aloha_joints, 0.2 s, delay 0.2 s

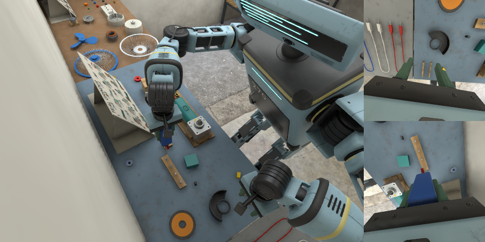R joints 122 10 -87 76 95 -96 -26, 540 -12 214, 0 -1 -100, 100 4 0, 42. L joints 119 70 -88 131 -86 93 -119, 375 301 166, 0 0 -100, 1 -100 0, 56. Torso joints 417. Base. Camera 662 385 861, -25 -54 -81, -92 39 3
[2.071, 1.229, -1.543, 2.292, -1.502, 1.616, -2.071, 0.51, 2.133, 0.173, -1.519, 1.326, 1.666, -1.674, -0.445, 0.38, 0.417, 0.000, 0.000, 0.000]

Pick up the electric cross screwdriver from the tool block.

[2.071, 1.231, -1.543, 2.292, -1.502, 1.616, -2.071, 0.51, 2.102, 0.171, -1.530, 1.329, 1.639, -1.648, -0.444, 0.29, 0.417, 0.000, 0.000, 0.000]
